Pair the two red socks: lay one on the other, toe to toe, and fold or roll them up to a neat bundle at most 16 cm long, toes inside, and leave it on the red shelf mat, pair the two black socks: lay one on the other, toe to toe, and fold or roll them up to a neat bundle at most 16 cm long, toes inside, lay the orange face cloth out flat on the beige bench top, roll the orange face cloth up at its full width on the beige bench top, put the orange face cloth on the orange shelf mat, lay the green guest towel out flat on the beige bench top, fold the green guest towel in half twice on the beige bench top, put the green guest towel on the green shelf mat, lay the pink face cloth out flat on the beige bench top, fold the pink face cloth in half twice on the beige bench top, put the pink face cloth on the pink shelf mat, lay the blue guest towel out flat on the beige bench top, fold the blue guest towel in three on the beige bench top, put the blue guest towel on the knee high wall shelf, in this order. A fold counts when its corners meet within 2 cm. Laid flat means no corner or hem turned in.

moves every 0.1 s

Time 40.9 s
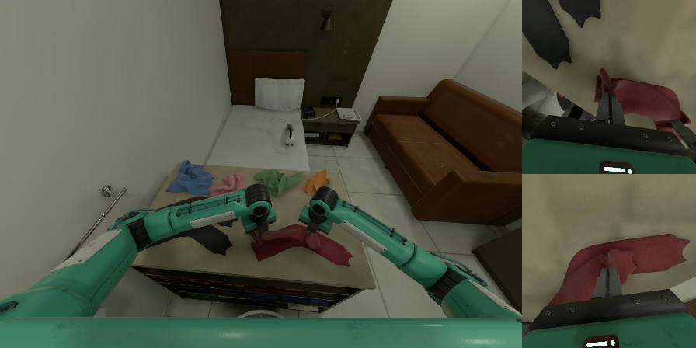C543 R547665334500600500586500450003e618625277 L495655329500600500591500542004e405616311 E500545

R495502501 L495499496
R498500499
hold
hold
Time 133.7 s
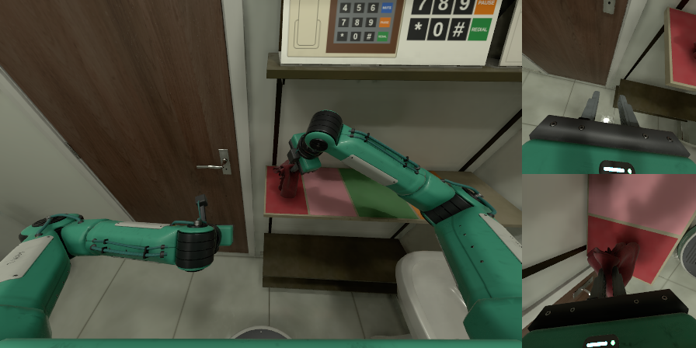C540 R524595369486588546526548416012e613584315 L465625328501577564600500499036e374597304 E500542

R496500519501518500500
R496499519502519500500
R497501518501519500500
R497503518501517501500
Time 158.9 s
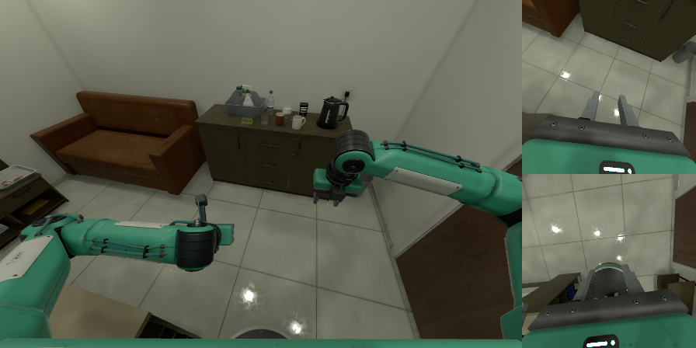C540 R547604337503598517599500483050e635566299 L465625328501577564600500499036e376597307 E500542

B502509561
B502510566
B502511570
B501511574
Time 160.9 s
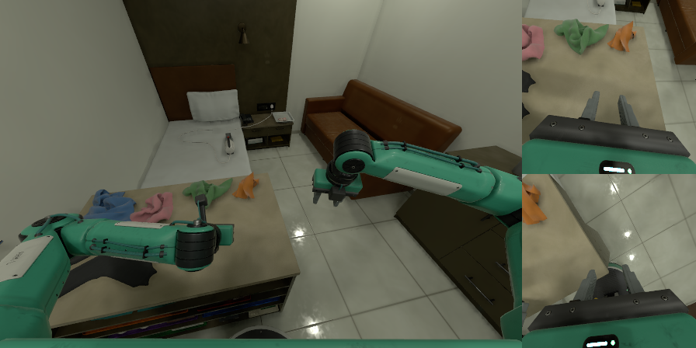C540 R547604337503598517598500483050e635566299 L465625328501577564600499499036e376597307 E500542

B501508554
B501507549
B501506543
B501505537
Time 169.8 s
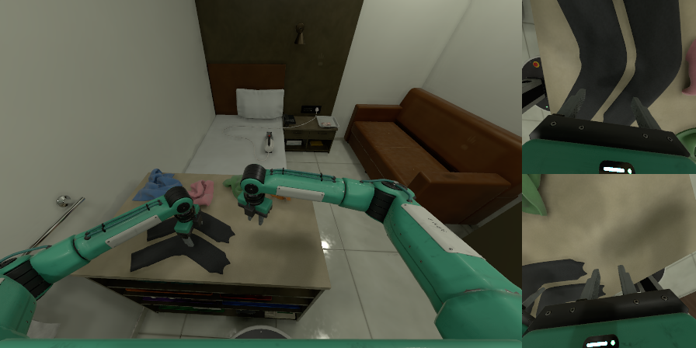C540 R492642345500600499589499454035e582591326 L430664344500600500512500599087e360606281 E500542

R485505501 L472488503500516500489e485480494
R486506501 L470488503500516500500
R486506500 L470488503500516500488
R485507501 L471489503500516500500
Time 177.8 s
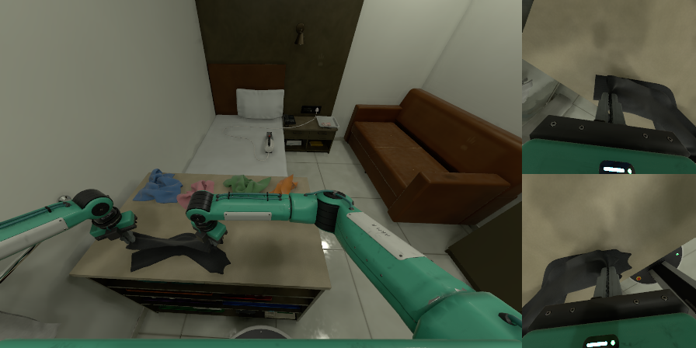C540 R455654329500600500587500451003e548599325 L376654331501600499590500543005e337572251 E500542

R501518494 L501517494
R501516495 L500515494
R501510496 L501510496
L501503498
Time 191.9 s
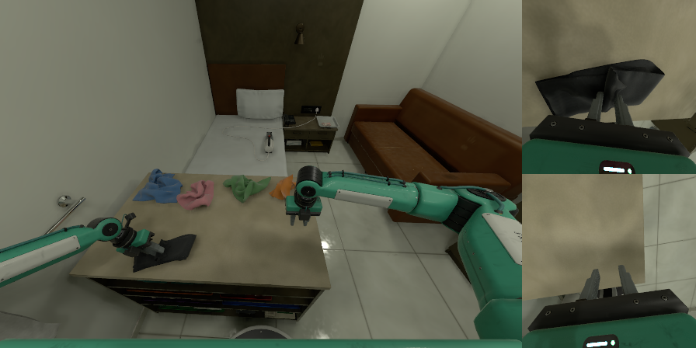C540 R532640341500600500600500495036e620581311 L397671329542591506590458513023e338578250 E500542

L494494498
L492493498
L491492498
L493491499
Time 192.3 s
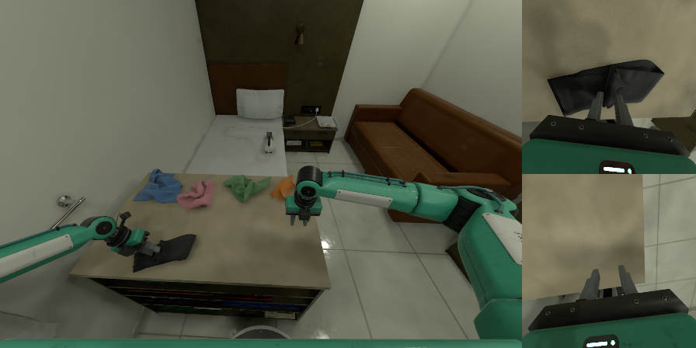C540 R532640341500600500600500495036e620581311 L393669328542591506590458513023e337575249 E500542

L496489500500501501505
L501487502499502506500
L505485503498503511505
L509482505498503514500
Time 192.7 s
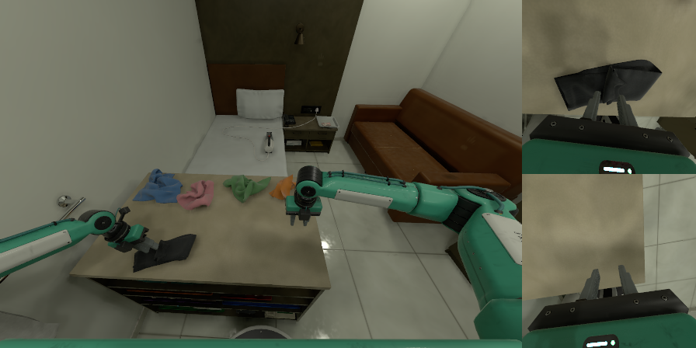C540 R532640341500600500600500495036e620581311 L393664329534594504593465511033e337575250 E500542

L512481506499503515505
L513481505499503515500
L512481505499504514505
L512481505499504514500
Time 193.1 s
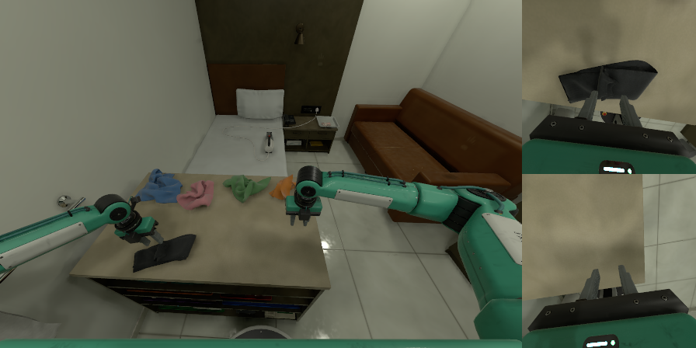C540 R532640341500600500600500495036e620581311 L397656332513599501599487507043e339579256 E500542

L512482505499503514500
L508488503499502509500
hold
hold
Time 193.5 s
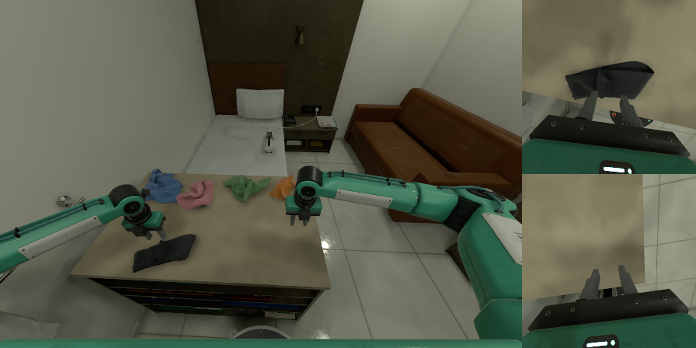C540 R532640341500600500600500495036e620581311 L400651334500600500600500504043e341583262 E500542

hold
hold
L512504501500503500500
L524509501500507500500
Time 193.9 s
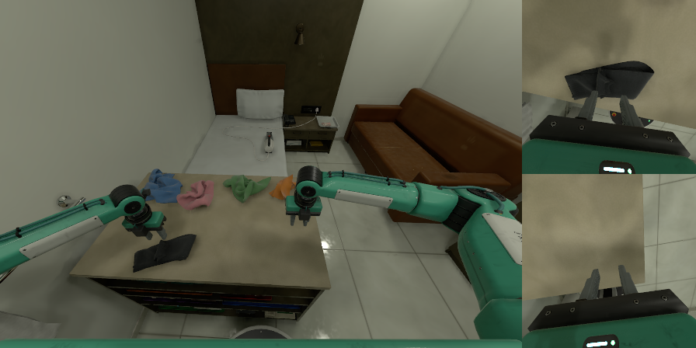C540 R532640341500600500600500495036e620581311 L402652334500600500600500502043e342584264 E500542

L529511501500509500500
L528511501500508500500
L526512501500508500500
L525514500500508500500
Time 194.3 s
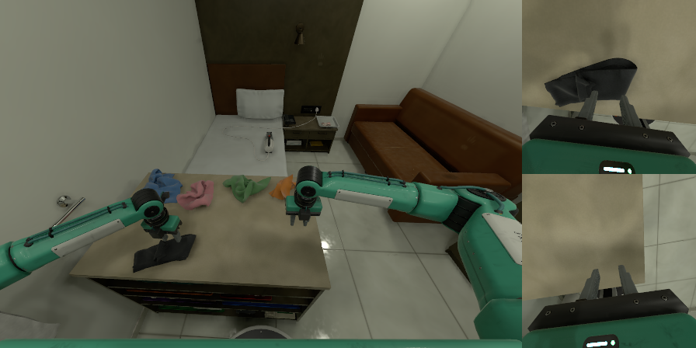C540 R532640341500600500600500495036e620581311 L414657335500600499599500489043e347592270 E500542

L522518500501508500500e512514515
L519522501501507500500
L516523501500506500500
L513523500500505500500
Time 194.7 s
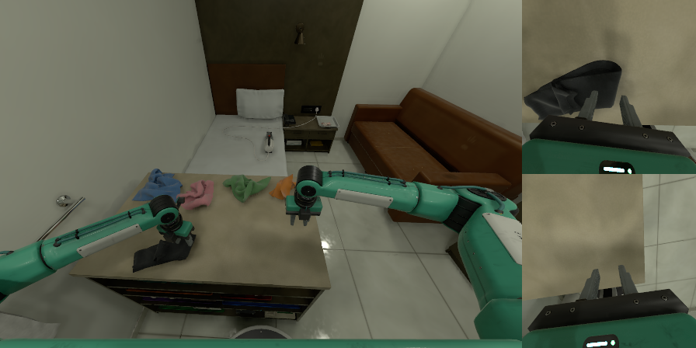C540 R532640341500600500600500495036e620581311 L422666335500600500598500479043e352598275 E500542

L508520499
L505516499
L502514499
L501512499
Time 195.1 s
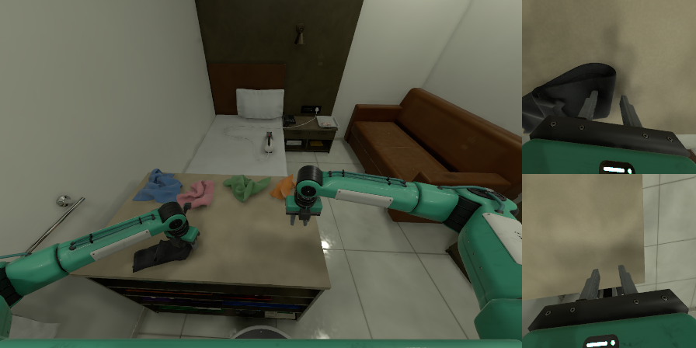C540 R532640341500600500600500495036e620581311 L424673335500600500597500477043e355602276 E500542

L501507499
hold
hold
hold
L499502499500500499492
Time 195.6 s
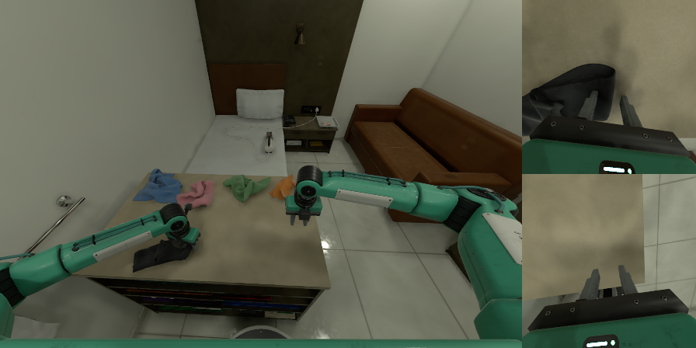C540 R532640341500600500600500495036e620581311 L424675336500600500597501477043e355602276 E500542

L498502499500500499485
L498503499
L498503499499500500490
L498503499499500500490
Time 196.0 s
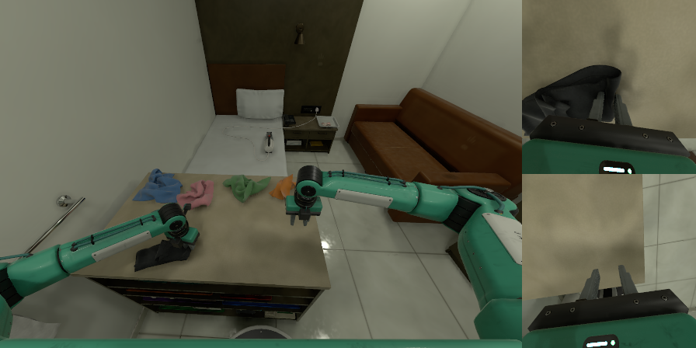C540 R532640341500600500600500495036e620581312 L423675336499600500597501477018e355602276 E500542

L498503499500501499494
L497503499
L498503499500500499495
L497503499
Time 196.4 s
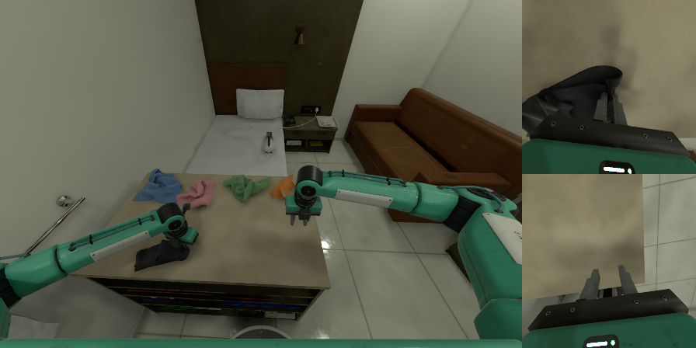C540 R532640341500600500600500495036e620581312 L422675336500600500597500476008e354602276 E500542

L497503499
L497503499
L497503499
L497503499
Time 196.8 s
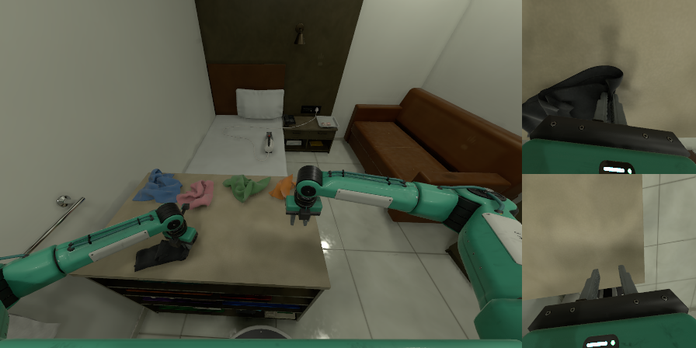C540 R532640341500600500600500495036e619581312 L422675336500600500597500476008e354601275 E500542

hold
hold
hold
hold
L497497498500496499500
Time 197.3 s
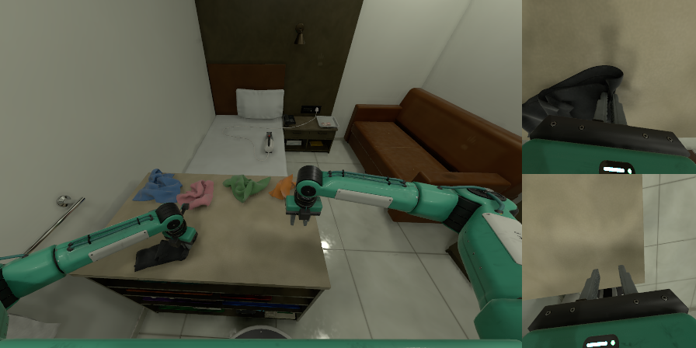C540 R532640341500600500600500495036e619581312 L421675336501600500597499477008e353601275 E500542

L495490498500492497500
L493485497501491496500
L492481496501490495500
L489481495501490496500
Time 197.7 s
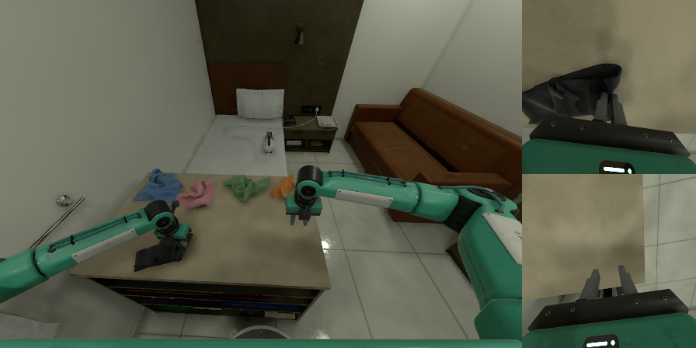C540 R532640341500600500600500495036e620581311 L418669335507600502599493491008e350597271 E500542

L487481494501491496500
L484482494501491495500
L482483493501491495500
L480485492500491496500
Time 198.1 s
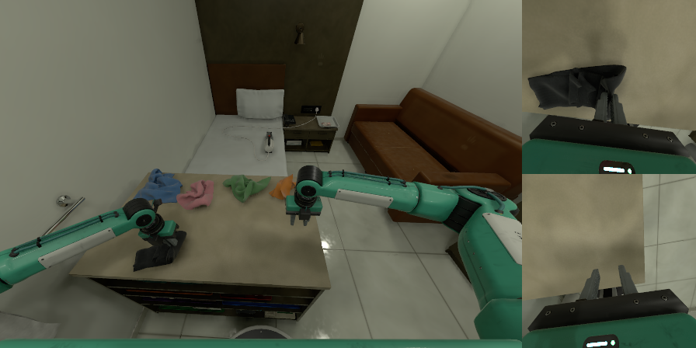C540 R532640341500600500600500495036e620581311 L411662333513599504599487504008e344589263 E500542

L480487492500491496500
L479490492501490496500
L477493491501490496500
L477495491501491495500
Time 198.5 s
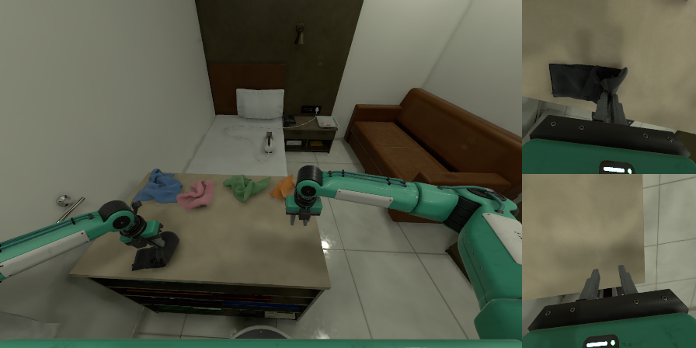C540 R532640341500600500600500495036e620581311 L401658329518598508596481518008e339579254 E500542

L477498492501491495500
L478502492501491496500
L479504491501491496500
L480506491501491496500
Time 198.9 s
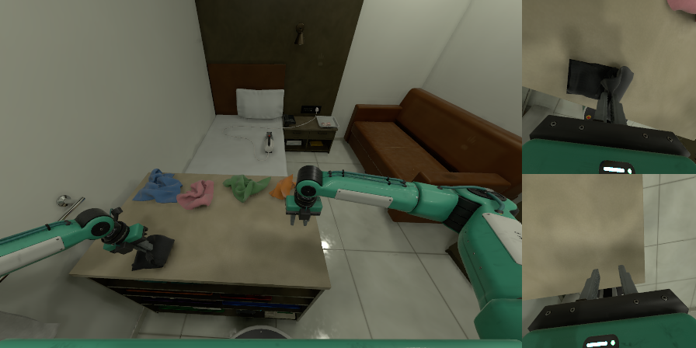C540 R532640341500600500600500495036e620581311 L391659326524596512592474531008e336570246 E500542

L482508492501490496500
L484511494501490496500
L486512495501491496500
L489514495501491496500
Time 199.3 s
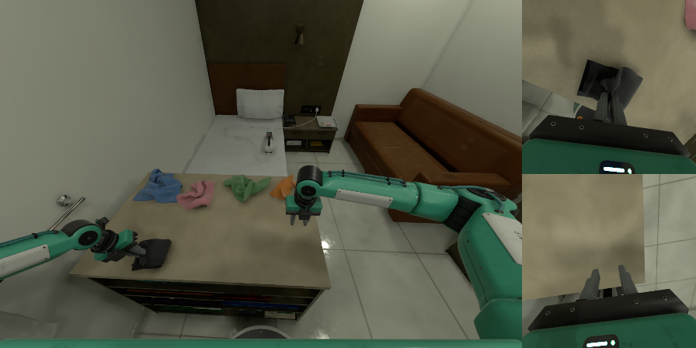C540 R532640341500600500600500495036e620581311 L385664324527595516585469541008e335565243 E500542

L491514496501491496500
L494513497501491496500
L497511498501491496500
L500507498
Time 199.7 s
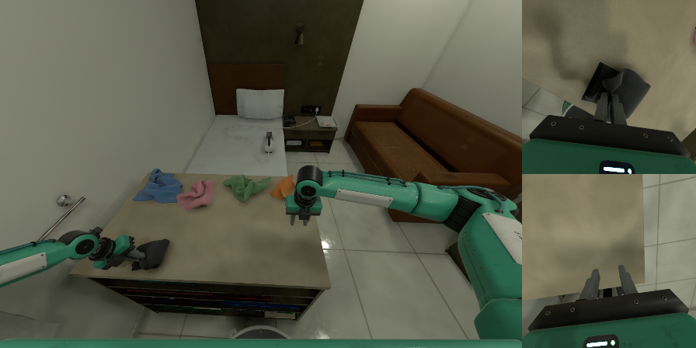C540 R532640341500600500600500495036e620581311 L382671323531593521576463553008e335565242 E500542

L500502499500498499500
hold
hold
L500498499500500500506
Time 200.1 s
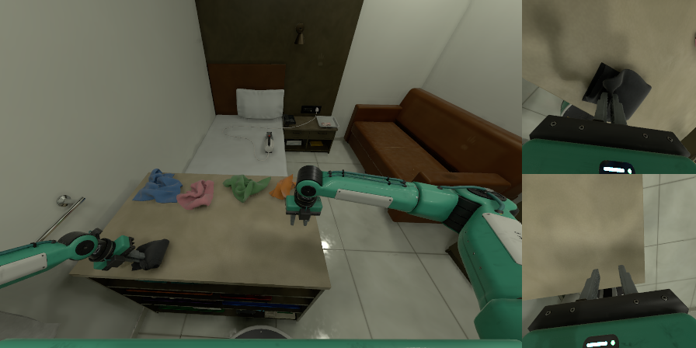C540 R532640341500600500600500495036e620581311 L382671323531593521576462554008e335565242 E500542

L500497498500500500519
L499496498
L498496497
L496494497
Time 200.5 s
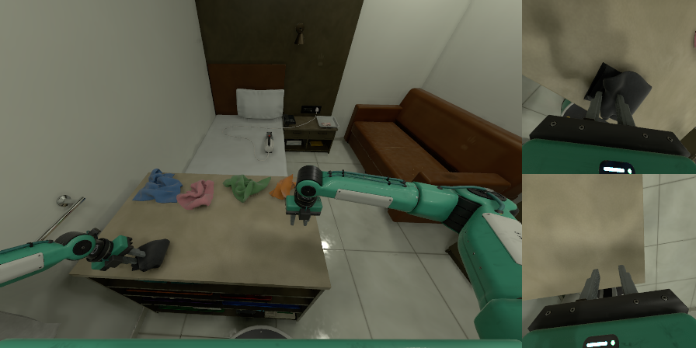C540 R532640341500600500600500495036e620581311 L381670323531593521575462554027e335563242 E500542

L496493496
L495491496
L495490496
L497489497
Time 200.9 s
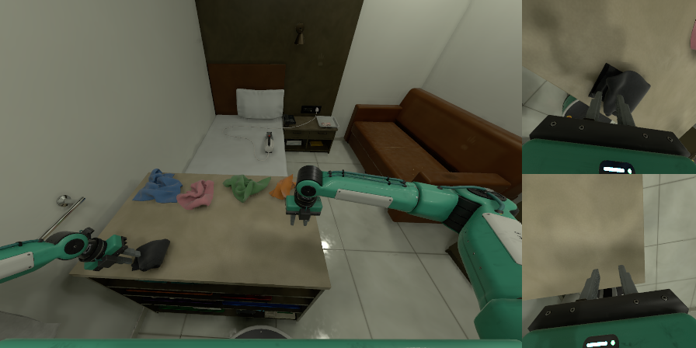C540 R532640341500600500600500495036e620581311 L378666321531593521576462554027e335559240 E500542

L500488499500501501504
L505486503498506505500
L510483507496511509504
L514480510495513512500
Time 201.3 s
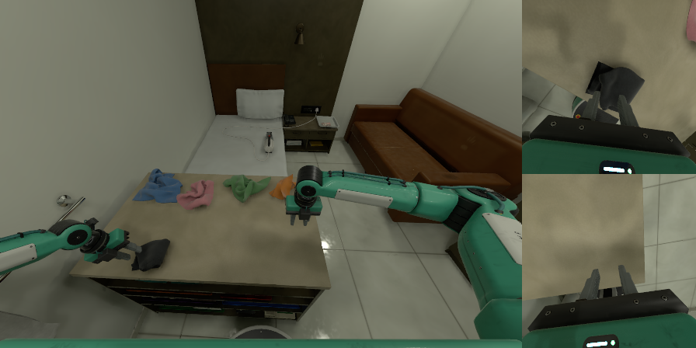C540 R532640341500600500600500495036e620581312 L381660323525596515584471546035e335560241 E500542

L517479511495513512504
L517479512495513512500
L517479512495513512504
L517479512495513512500e508528529
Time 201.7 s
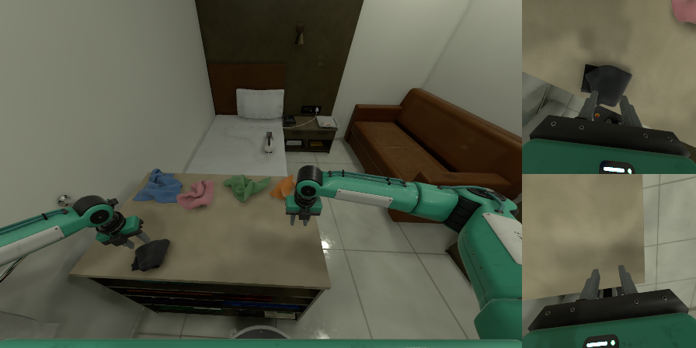C540 R532640341500600500600500495036e620581311 L387652328511599505594488532043e336570248 E500542

L516480511495512511500
L510487507497507507500
L504496501499502503500
hold
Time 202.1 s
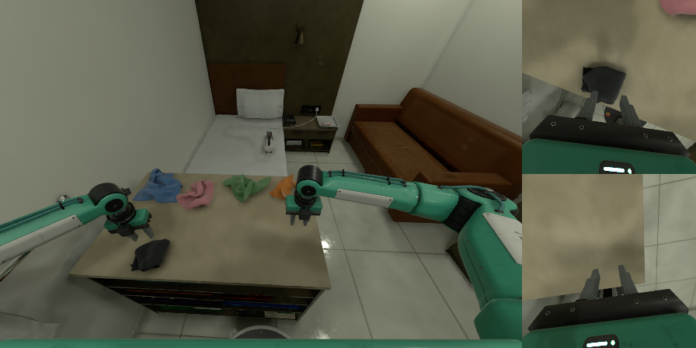C540 R532639341500600500600500495036e620581311 L391647331500600500598500522043e338577255 E500542

L500499498
hold
hold
hold
L501500499
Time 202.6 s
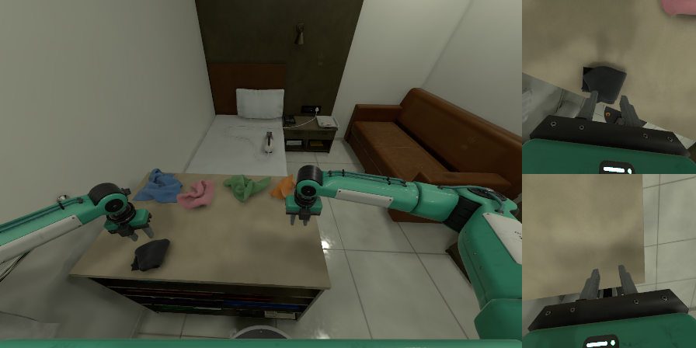C540 R532639341500600500600500495036e620581311 L391647331500600500598500522043e339577255 E500542

hold
hold
hold
R502498509501500500500 L516495506501503500500
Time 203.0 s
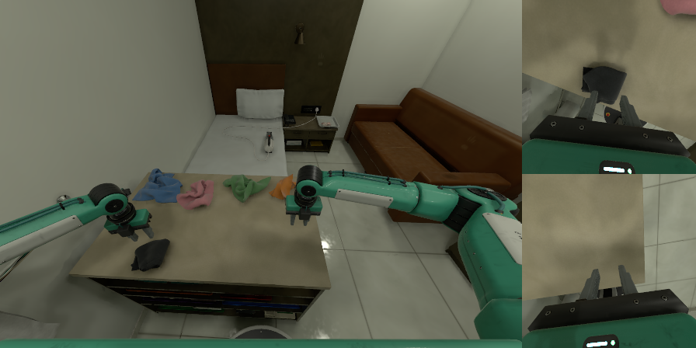C540 R532639341500600500600500495036e620581311 L391647332500600500598500521043e339577256 E500542

R503496518502500500500e497494503 L531491513502506500500
R504496523502500500500e497493504 L537489517502507501500
R505496523503500500500 L537489517502507501500
R505496521503500500500 L538490516502507500500
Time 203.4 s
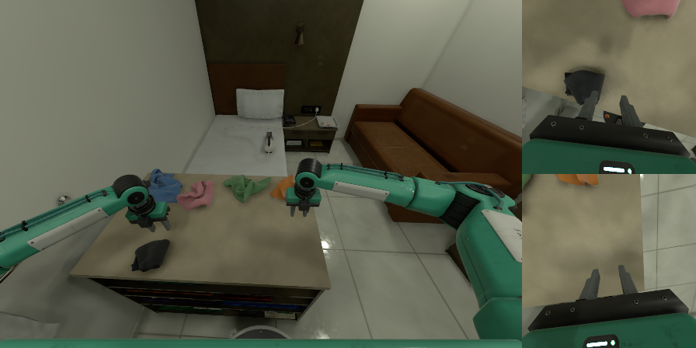C540 R533639351500600503600500495036e619579312 L407643339500600503599500511043e344585266 E500542

R504495521503500500500 L537489516503507500500
R504496521503500500500 L536490516503507500500
R504496522 L537490516502507500500
R504496523502500500500 L537491517502507500500
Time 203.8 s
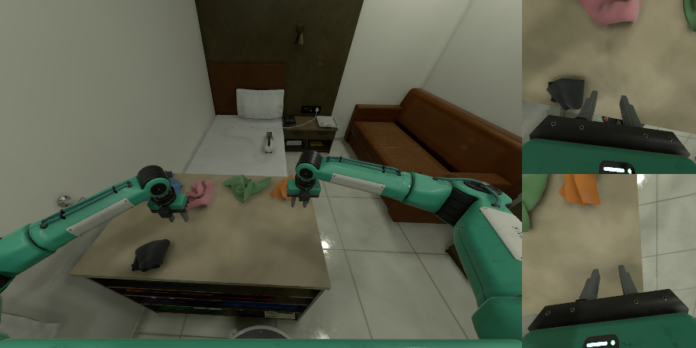C540 R535637361500600506600500495036e617578314 L423639347501600506600499500043e352593279 E500542

R504497525503500500500 L537492519503507500500
R504499526503498500500 L537494522503509500500
R505500528502497500500e492496507 L537496524502511500500
R506500530502496500500 L537497527502511500500
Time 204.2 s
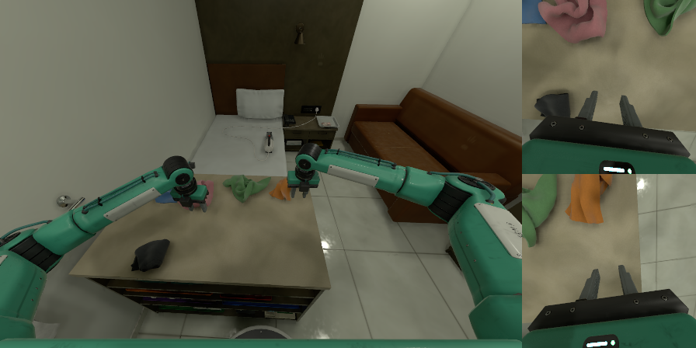C540 R536637372500600509600500498036e614577316 L436637355501600509599500488043e364598293 E500542

R506501531502496500500 L538499528502512499500
R506501531501496500500 L538499527502512499500
R506502531501496500500 L538499527503511499500
R505502531502496500500 L538499528503511499500e534498527
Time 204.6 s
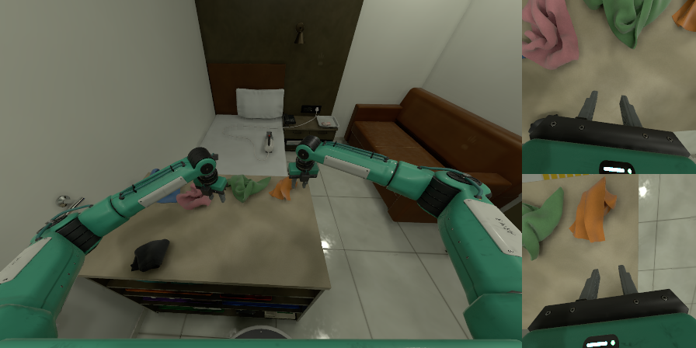C540 R539638387500599511600500505036e610576319 L455637369505599512595499469043e378600306 E500542

R505502531502497500500 L538499528502512499500e535496526
R505501531502497500500 L537499528502512499500e536496525
R505502531502496500500 L537500528503511499500e537497523
R505502531502496500500 L537499528503511500500e538495522
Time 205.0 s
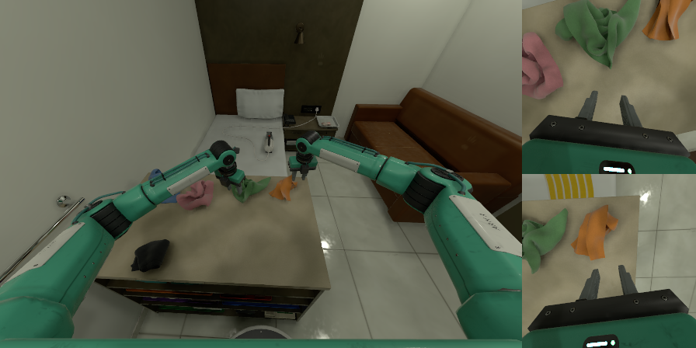C540 R541639399499599512600500510036e603576322 L469638380507599513589499455043e393599316 E500542

R504501528502496500500 L535498526503511499500
R503500517 L521498516
L507498505501502500500
hold
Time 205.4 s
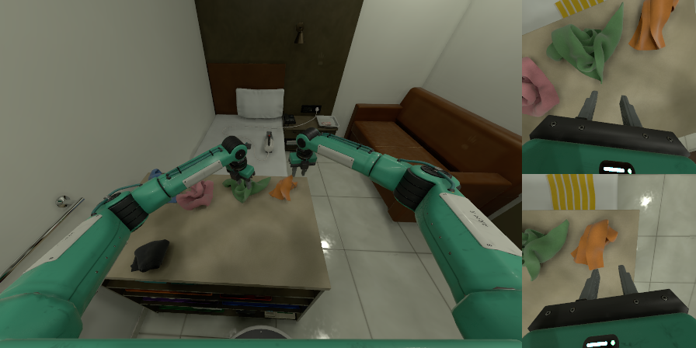C541 R542640407498599513599500513036e598576324 L479637387509599514584500446043e402597321 E500542

R499498498
hold
hold
L499500499
